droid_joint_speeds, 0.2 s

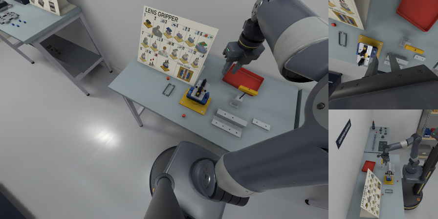R joints -19 17 80 0 82 -17, 448 133 223, 1 0 -100, 59 -81 0, 32. Torso joints 457. Base. Head 30 64. Camera -6 185 611, 38 22 -90, 50 -87 0

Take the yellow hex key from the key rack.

[0.50, 0.06, 0.04, 0.02, -0.07, -1.89, 0.71, 0.000, 0.000, 0.000, 0.00, 0.00, 0.00]
